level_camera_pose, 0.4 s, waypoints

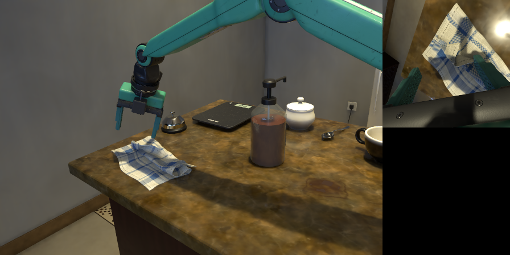R -169 313 794, -30 93 21, 95 31 0, 87. Camera 1386, -2 37 93, 100 7 0
R458578449470593521595531500087

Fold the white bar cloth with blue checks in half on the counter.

R469572435481597512596516521065
